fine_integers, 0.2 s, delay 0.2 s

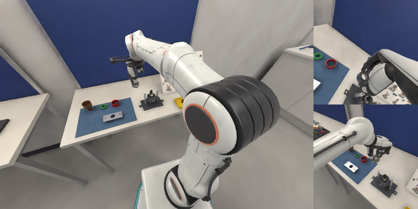R 632 131 199, 0 0 -100, 99 11 0, 39, tips 21 31 177, 34 91 178, 9 92 178, -14 60 80, -31 59 72. Camera 20 137 592, 68 -17 -72, -25 -97 0
63160,13067,19870,20982,23352,30,3880,2088,3118,17662,3400,9080,17836,900,9176,17799,-1429,6003,7966,-3108,5948,7197

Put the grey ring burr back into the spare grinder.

61232,7426,20018,20998,23338,-65,2415,2379,5867,16981,3153,7593,17359,853,7990,17317,-1461,6038,7947,-3015,5877,7265
